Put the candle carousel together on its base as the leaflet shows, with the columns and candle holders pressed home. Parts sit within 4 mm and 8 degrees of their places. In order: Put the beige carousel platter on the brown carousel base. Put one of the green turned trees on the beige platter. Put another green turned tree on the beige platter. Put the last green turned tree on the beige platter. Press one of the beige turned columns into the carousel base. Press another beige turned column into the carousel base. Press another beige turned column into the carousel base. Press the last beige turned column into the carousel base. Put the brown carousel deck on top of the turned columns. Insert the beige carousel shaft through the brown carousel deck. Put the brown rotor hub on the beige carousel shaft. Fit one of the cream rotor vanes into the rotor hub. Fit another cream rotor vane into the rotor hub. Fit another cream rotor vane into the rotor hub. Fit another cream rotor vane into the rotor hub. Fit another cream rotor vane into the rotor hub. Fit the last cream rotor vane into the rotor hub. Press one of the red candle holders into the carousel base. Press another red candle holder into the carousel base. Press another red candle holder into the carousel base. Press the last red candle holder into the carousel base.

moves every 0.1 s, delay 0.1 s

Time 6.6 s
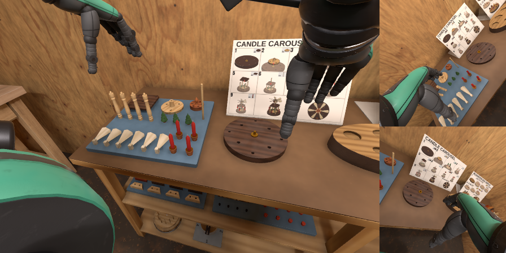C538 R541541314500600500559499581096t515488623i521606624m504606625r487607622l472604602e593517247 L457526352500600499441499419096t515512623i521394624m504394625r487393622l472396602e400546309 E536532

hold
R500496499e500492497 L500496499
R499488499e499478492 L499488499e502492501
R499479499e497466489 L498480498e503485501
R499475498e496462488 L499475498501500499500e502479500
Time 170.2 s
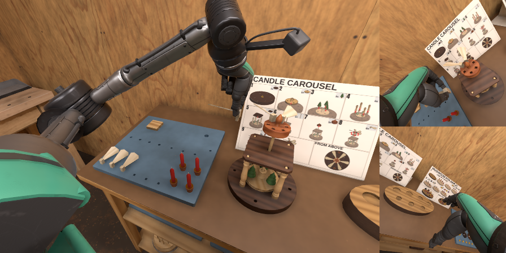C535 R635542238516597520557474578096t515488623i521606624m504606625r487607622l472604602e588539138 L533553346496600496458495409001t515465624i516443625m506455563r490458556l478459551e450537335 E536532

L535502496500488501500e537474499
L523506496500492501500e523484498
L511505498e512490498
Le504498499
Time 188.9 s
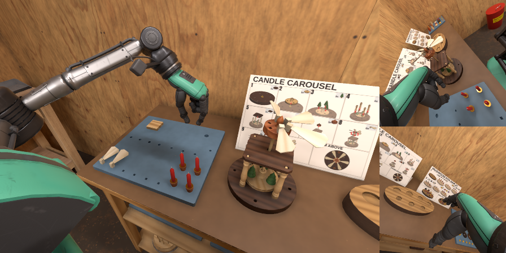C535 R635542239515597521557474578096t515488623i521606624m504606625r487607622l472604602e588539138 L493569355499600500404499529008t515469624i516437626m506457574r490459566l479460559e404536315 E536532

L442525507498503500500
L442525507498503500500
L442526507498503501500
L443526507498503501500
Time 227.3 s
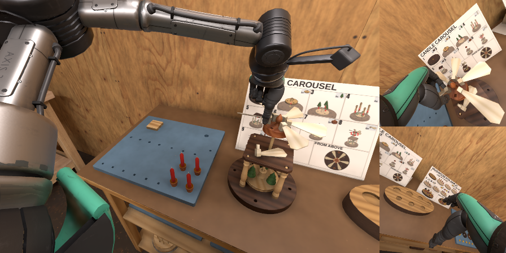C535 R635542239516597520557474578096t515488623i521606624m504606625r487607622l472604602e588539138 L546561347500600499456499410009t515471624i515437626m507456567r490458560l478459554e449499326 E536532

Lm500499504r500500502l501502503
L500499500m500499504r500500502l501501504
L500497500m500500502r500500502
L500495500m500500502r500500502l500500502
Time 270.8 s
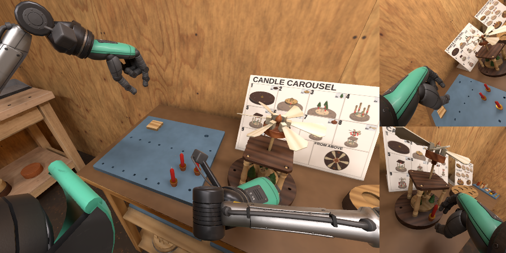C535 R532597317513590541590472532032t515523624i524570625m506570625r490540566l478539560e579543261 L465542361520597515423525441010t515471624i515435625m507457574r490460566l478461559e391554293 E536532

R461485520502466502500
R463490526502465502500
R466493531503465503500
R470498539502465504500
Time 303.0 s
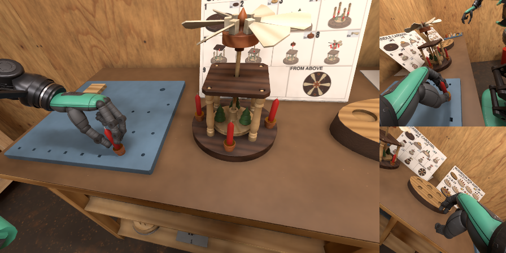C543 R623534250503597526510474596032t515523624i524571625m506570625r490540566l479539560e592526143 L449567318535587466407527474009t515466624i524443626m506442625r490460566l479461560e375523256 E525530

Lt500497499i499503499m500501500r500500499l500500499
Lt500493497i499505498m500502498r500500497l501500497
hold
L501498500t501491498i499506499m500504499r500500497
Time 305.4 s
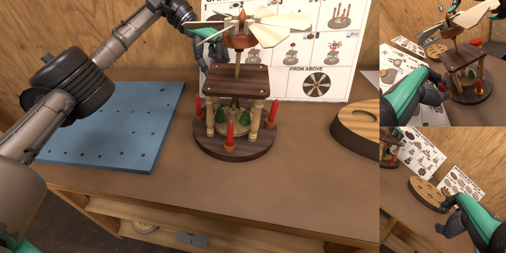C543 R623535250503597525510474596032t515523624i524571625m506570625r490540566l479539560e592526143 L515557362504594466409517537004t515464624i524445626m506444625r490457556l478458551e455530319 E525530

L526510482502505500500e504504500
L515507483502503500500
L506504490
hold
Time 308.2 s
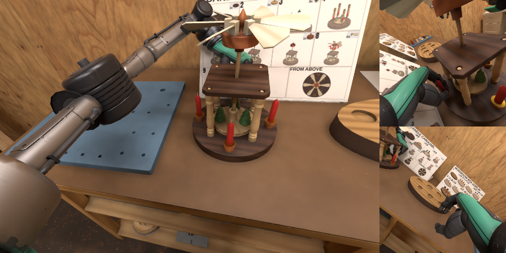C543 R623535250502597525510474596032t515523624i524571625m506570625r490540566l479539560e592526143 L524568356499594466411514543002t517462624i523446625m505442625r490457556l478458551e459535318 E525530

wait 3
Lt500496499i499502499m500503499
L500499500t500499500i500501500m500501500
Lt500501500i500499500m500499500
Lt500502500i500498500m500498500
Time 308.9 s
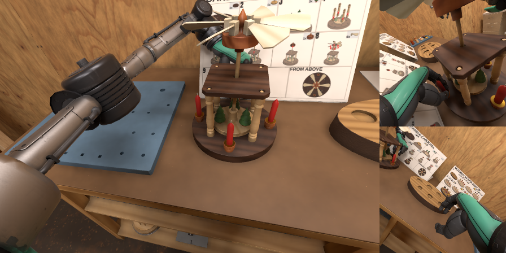C543 R623535250503597526510474596032t515523624i524571625m506570625r490540566l479539560e592526143 L524568356499594466411514543004t517463624i524446625m505442625r490457556l478458551e459535318 E525530

Lt500502500i500497500m500497500
Lt500503500i500497500m500497500
Lt499509500i501488500m500491500r500502503l501502502
Lt499511500i500484499m501489500r500503504l500501503
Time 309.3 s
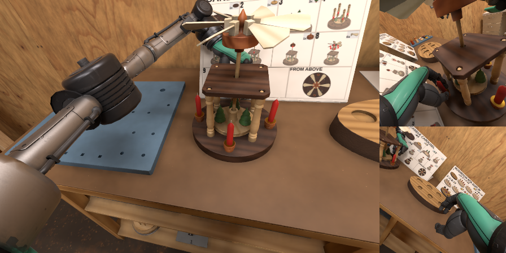C543 R623535250503597526510474596032t515523624i524571625m506570625r490540566l479539560e592526143 L524568356499594466411514543010t517465624i524442625m505439625r490457556l478458551e459535318 E525530

Lt499510500i500487500m501492500r500502507l501502506
Lt499506500i499495500r500501505l500500504
hold
Li500501500r500500502l500500502
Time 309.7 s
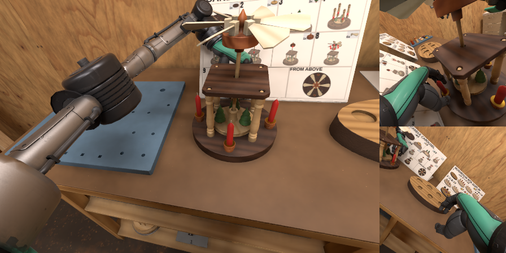C543 R623535250503597526510474596032t515523624i524571625m506570625r490540566l479539560e592526143 L524568356499594466411514543032t515476624i523429625m506429625r490460563l478460557e459535318 E525530

L500498501r500500502
L501493503500498499500r500500502
L501490505501496499500r500500502l500500501
L501489505501495499500
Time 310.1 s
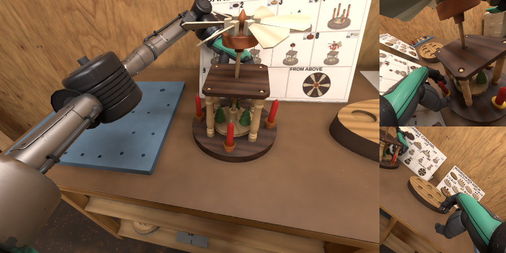C543 R623535250503597526510474596032t515523624i524571625m506570625r490540566l479539560e592526143 L525566358500594466410515541032t515477624i524430625m506429625r490460565l478460558e459534318 E525530

L500487507501494499500
L499483509501491499500l501501501
L498480510502489499500
L497479511502489498500
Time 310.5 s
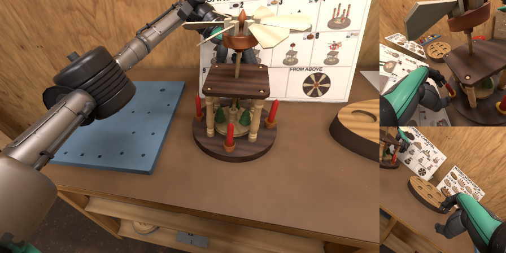C543 R623535250502597526510474596032t515523624i524571625m506570625r490540566l479539560e592526143 L525559361506595469406515529032t515477624i524430625m506429625r490460566l479461559e455531319 E525530

L491478512503485498500e470494502
L480476513504479498500e449496501
L468478510505475497500
L460486505507472497500
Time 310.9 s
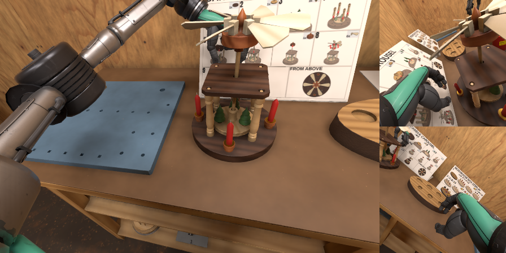C543 R623534250502597526510474596032t515523624i524571625m506570625r490540566l479539560e592526143 L517549367516596478402517502032t515477624i524430625m506429625r490460566l479461560e436530318 E525530

L456492500507469498500
L452496495507467499500
L449498491508465499500
L446499488508464500500
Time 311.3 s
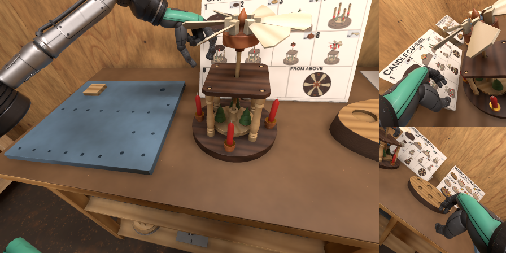C543 R623534250502597526510474596032t515523624i524571625m506570625r490540566l479539560e592526143 L497547367524597500413522456032t515477624i524430625m506429625r490460566l479461560e403531305 E525530

L443498486507466502500
L441495485506470503500
L440492484505477502500
L440488482502488502500
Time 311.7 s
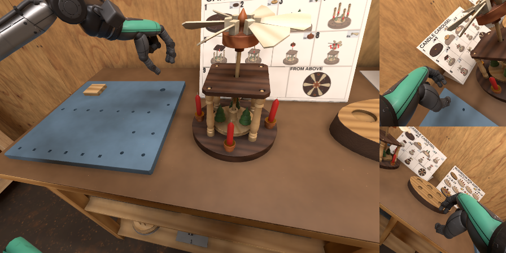C543 R623534250502597526510474596032t515523624i524571625m506570625r490540566l479539560e592526143 L471545361518596520439527425032t515477624i524430625m506429625r490460566l479461560e384530283 E525530

L441483480
L444477477499500501500e483503458
L449471473
L454467469
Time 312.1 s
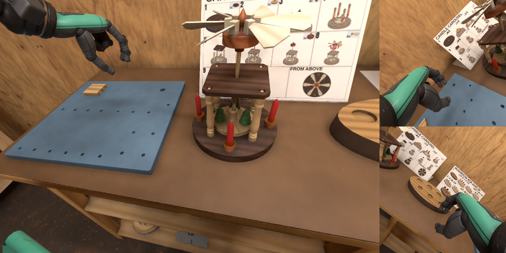C543 R623534250502597526510474596032t515523624i524571625m506570625r490540566l479539560e592526143 L447536351516596522442527423032t515477624i524430625m506429625r490460566l479461560e376531264 E525530

L460465467
L468465467
L475468470498501500500
L483476476e500504498
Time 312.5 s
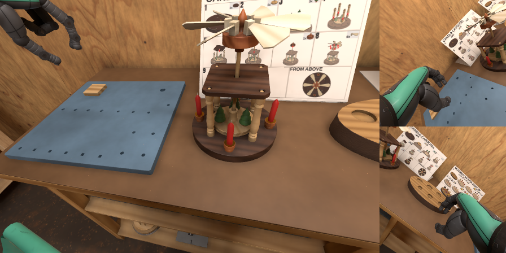C543 R623535250502597526510474596032t515523624i524571625m506570625r490540566l479539560e592526143 L432521338516596521442527423032t515477624i524430625m506429625r490460566l479461560e374533254 E525530

L490484483
L496491491
hold
hold
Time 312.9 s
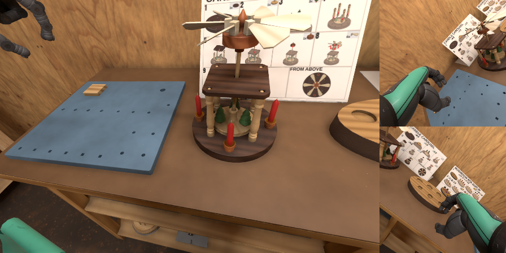C543 R623535250503597526510474596032t515523624i524571625m506570625r490540566l479539560e592526143 L430517333516597520442526423032t515477624i524430625m506429625r490460566l479461560e374534254 E525530

L500500500
hold
hold
hold
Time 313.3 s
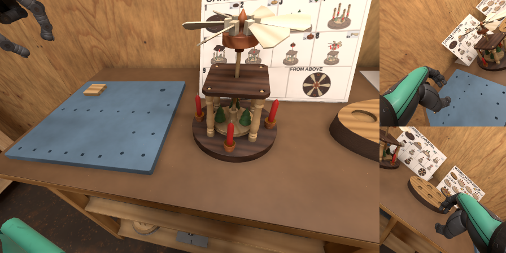C543 R623535250503597526510474596032t515523624i524571625m506570625r490540566l479539560e592526143 L430517333516597520441526423032t515477624i524430625m506429625r490460566l479461560e374534254 E525530

hold
hold
hold
hold
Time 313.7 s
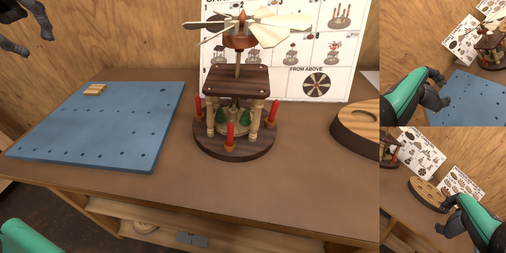C543 R623535250503597526510474596032t515523624i524571625m506570625r490540566l479539560e592526143 L430517333516597520441525423032t515477624i524430625m506429625r490460566l479461560e374534254 E525530

done
